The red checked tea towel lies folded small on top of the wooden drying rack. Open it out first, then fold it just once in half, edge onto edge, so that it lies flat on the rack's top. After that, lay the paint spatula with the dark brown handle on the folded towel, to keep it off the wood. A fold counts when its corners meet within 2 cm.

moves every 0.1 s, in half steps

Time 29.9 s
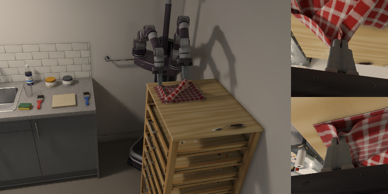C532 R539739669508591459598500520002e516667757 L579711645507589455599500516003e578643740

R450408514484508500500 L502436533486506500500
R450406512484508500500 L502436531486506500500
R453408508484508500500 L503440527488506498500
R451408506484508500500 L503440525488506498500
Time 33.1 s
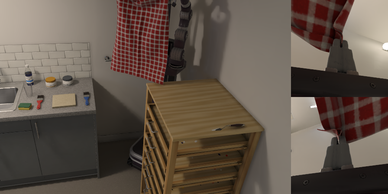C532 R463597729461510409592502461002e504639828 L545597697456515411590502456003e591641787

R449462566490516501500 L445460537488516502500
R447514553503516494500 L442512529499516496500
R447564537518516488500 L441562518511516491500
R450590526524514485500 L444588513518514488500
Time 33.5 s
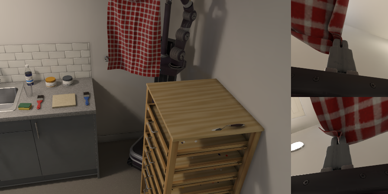C532 R453594741452508413587499451002e510639830 L533595704446511416584499446003e597641782

R452598524526512483500 L446596511520514487500
R453600522527512481500 L448596511520514485500
R455594522524512483500 L450592512520512485500
R461582519522510487500 L456578510518510486500
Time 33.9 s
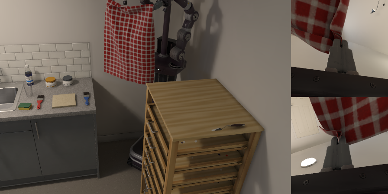C532 R443615747447529421583499444002e513640829 L522615707441528424579499438003e600642780

R470564516517508490500 L467562508515508490500
R483536510509506493500 L481534506
L494510503504502499500
R502500502502502500500
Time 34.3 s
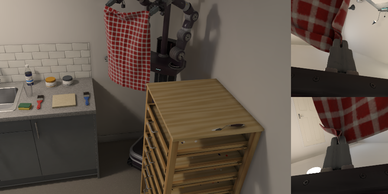C532 R438626749445540427580499440002e514640829 L516626708439538430576501435003e600641779

R502498500
hold
hold
hold
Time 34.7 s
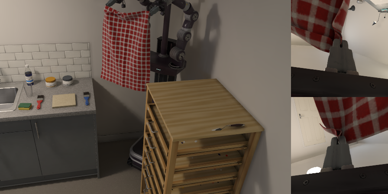C532 R438626750445541427580500440002e514640829 L516626708439538430576501435003e599641779

R498500498 L500500498
R499500496 L499500496
R499500496
hold
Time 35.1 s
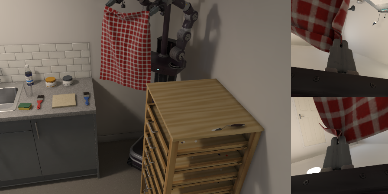C532 R438626749445541427580500440002e513640829 L516626708439538430576501435003e599641779

hold
hold
hold
L500500500
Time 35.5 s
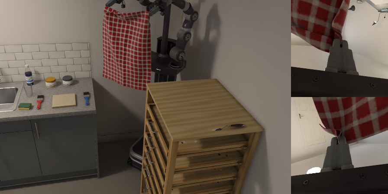C532 R438626749445541427580500440002e513640828 L516626708439538430576501435003e599641779

hold
hold
hold
hold
